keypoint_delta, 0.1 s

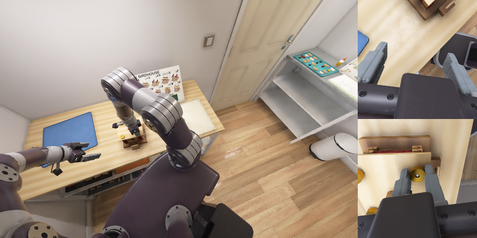R -270 760 360, 0 100 0, 43 0 -90, 26. L -471 682 216, 28 88 39, 81 0 -58, 94. Base. Head -52 59. Camera 891, 0 85 52, 100 0 0

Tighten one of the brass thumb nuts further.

R501500499510500495492500505 L500500500 B500500500
